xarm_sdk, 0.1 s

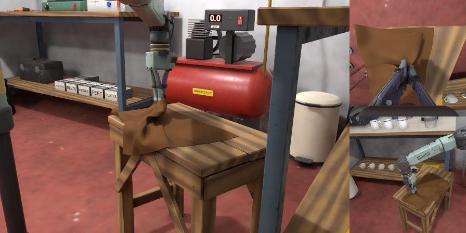R 571 -505 541, -16 2 -99, 41 -91 -9, 2. Camera -510 -348 808, 94 -18 -30, -19 -98 0
arm.set_servo_cartesian([571.1, -504.7, 540.7, -175.0, 7.9, 25.1])
arm.set_gripper_position(17)

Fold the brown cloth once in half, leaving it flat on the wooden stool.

arm.set_servo_cartesian([567.1, -493.7, 566.7, -175.1, 7.9, 25.1])
arm.set_gripper_position(29)
